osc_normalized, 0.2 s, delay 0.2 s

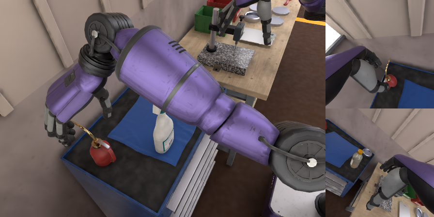R 762 -75 255, 0 0 -100, 100 0 0, 168, tips 26 -18 216, 37 182 218, 7 183 219, -22 184 213, -49 181 180. L 1074 591 233, 3 -9 -100, -65 -76 4, 96, tips 26 -21 218, 37 -143 220, 7 -143 220, -22 -144 213, -49 -149 192. Camera 603 854 784, 37 -56 -74, -87 -49 -6

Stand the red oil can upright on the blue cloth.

[0.001, 0.000, 0.000, 0.000, 0.000, 0.000, -1.00, 0.000, 0.000, 0.000, 0.000, 0.000, 0.000, 0.000, 0.000, 0.000, 0.000, 0.000, 0.000, 0.000, 0.000, 0.000, 0.003, -0.003, -0.003, -0.001, 0.004, 0.003, -0.41, 0.000, 0.000, 0.000, 0.000, 0.000, 0.000, 0.000, 0.000, 0.000, 0.000, 0.000, 0.000, -0.006, -0.025, -0.007]
